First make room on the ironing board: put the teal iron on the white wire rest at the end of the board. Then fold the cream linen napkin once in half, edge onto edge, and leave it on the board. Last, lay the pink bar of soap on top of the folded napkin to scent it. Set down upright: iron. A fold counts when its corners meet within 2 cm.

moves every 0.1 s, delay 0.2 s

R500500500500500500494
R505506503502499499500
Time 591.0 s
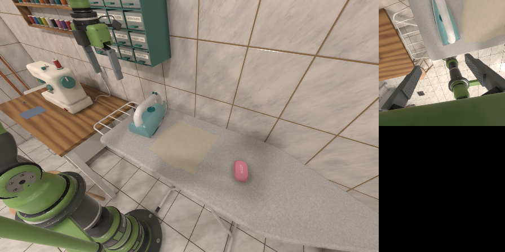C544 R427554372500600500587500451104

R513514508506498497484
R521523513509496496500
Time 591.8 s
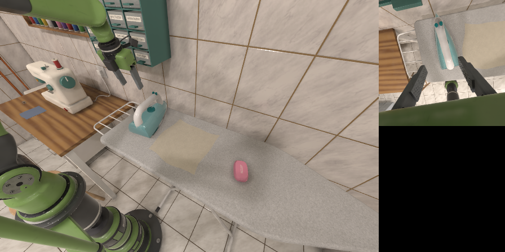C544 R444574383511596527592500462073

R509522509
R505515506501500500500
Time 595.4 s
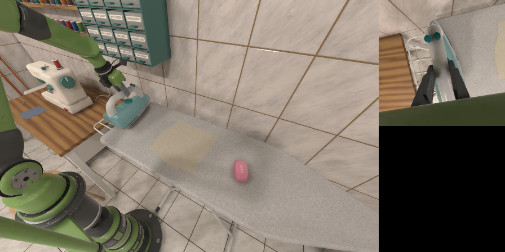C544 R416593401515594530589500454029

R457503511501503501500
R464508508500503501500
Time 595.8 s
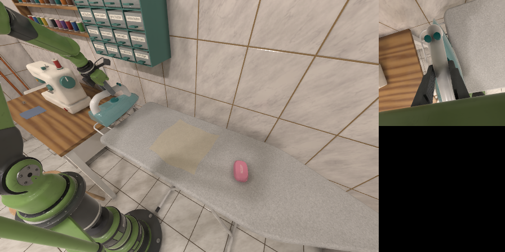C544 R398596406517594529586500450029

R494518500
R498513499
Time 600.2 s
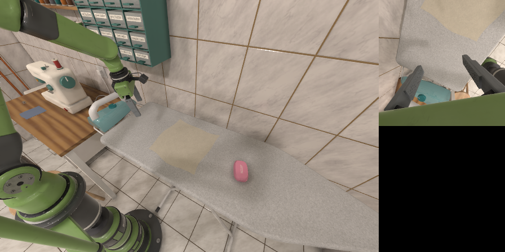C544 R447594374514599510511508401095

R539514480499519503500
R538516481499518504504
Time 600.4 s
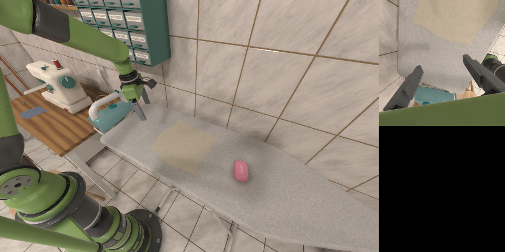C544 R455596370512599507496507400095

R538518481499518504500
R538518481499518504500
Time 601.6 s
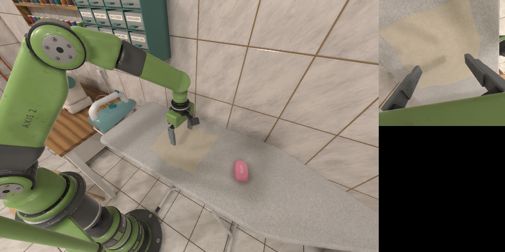C544 R491613352499600500440500420103

R500511503500497499500
R501522505500495500500
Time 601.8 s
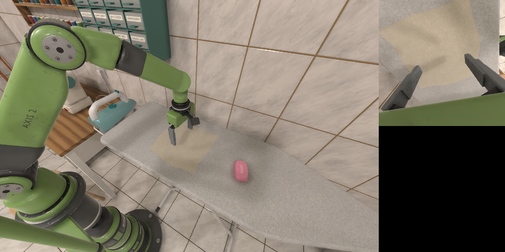C544 R491613352500600500440500420103

R500527505500495500500
R501525504500497500500
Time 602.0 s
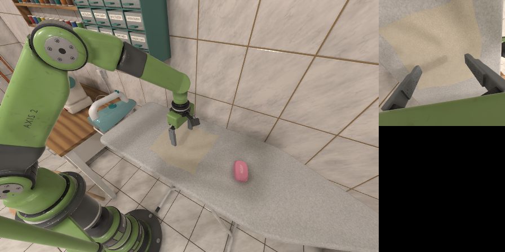C544 R491617353500600500443500418103

R500521503500498500500
R500516501
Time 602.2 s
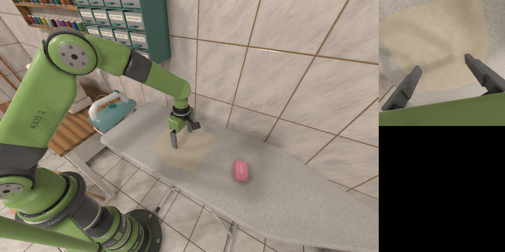C544 R491622354500600500445500416103

R500511500
R500509500
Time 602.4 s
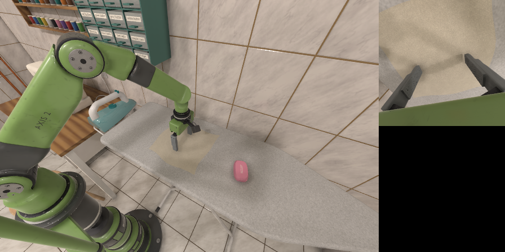C544 R491626354500600500446500416103

hold
R500504500500500500490
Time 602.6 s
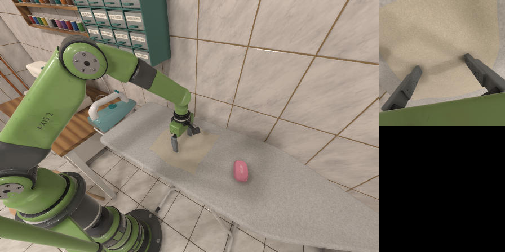C544 R491627354500600500446500416103

R500504500500500500490
R500505500500500500490
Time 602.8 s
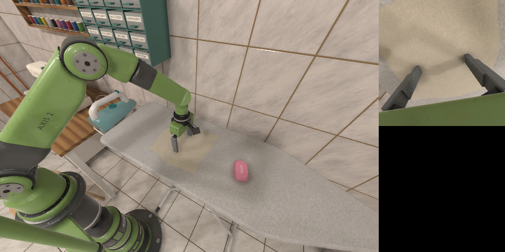C544 R492628354500600500446500416102

R500504500500500500490
R500505500500500500490
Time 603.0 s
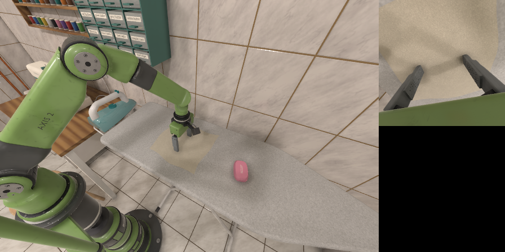C544 R492628354500600500446500416093

R499505500500500500490
R499505500500500500490
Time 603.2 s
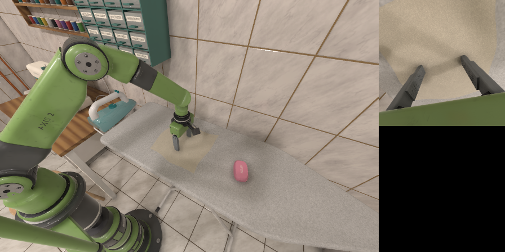C544 R492628354500600500446500416083

R499504500500500500490
R500505500500500500490
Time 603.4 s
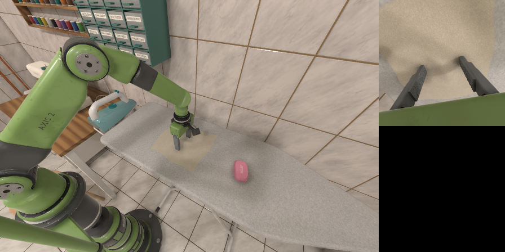C544 R492629354500600500446500416073

R500504500500500500492
R500504499500500500490
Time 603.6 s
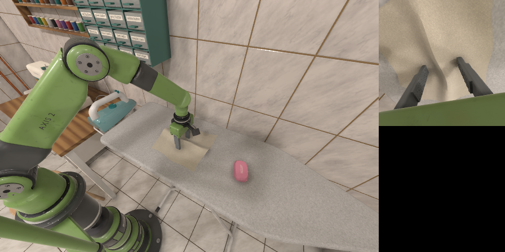C544 R492629354500600500446500416064

R499504499500500500490
R500504500500500500490
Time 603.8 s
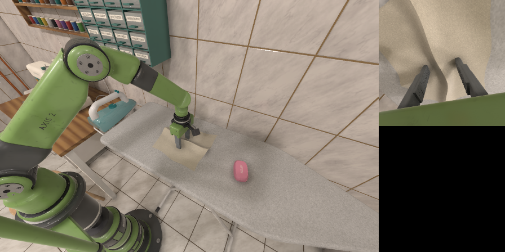C544 R492630354500600500446500416054

R500504500
R500504500500500500490
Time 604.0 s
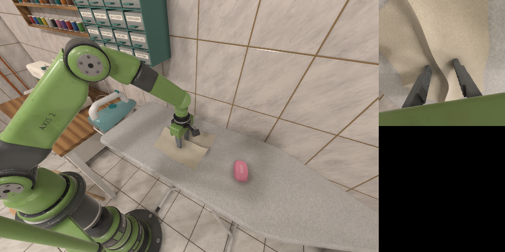C544 R492630354500600500446500416044

R500505500
R500504500500500500490
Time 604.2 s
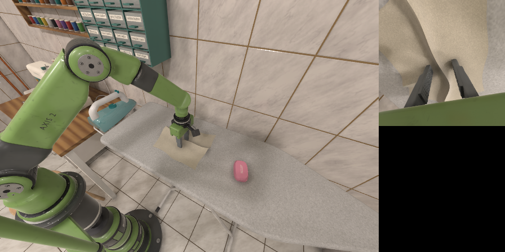C544 R492630354500600500446500416037

R499505500
R499504500500500500490
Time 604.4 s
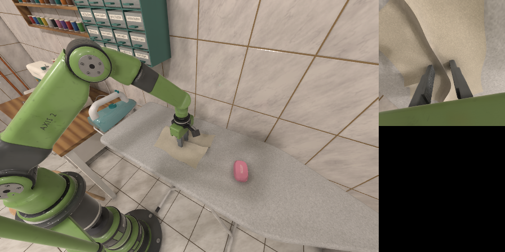C544 R492631354500600500446500416028

R499505500500500500490
R500505500500500500490
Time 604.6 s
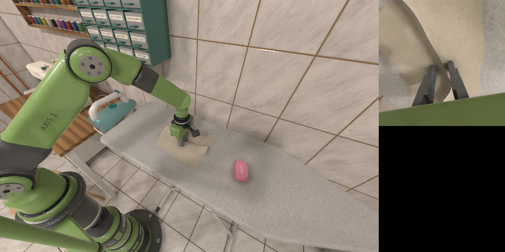C544 R492631354500600500446500416020

R500506500500500500491
R500506500500500500494
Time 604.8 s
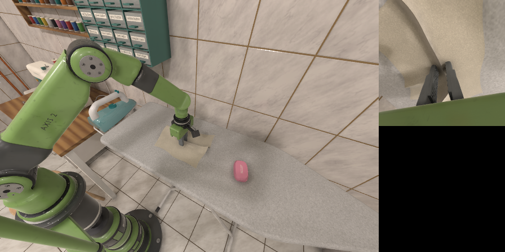C544 R491632354500600500446500416011

R500506499500500500495
hold
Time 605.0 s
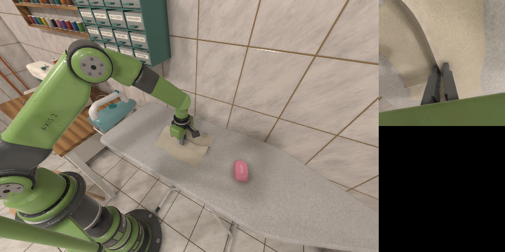C544 R492632354500600500446500416003

hold
hold
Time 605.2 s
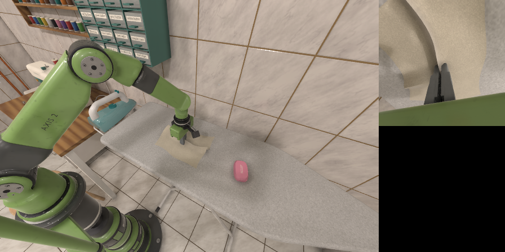C544 R492632354500600500446500416002

R498498497
R497490494501500500500
R496479492502500499500
R494472490
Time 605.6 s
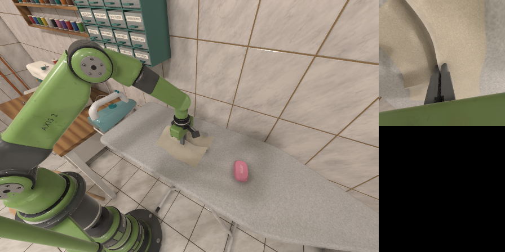C544 R491631353500600500446500416002

R493467488502500499500
R493466486502500498500
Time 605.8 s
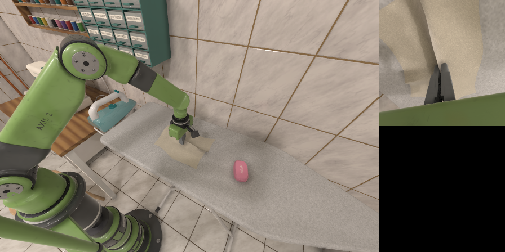C544 R490626352501600502446502416002

R492466485502500498500
R491467484502500499500
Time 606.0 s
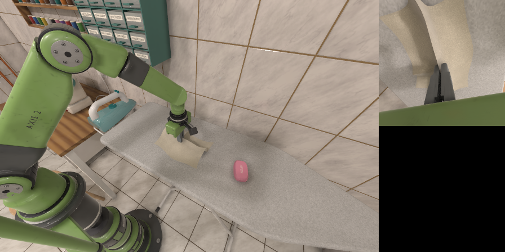C544 R489619349502600504446504416002

R490469483502500499500
R489471482502500499500
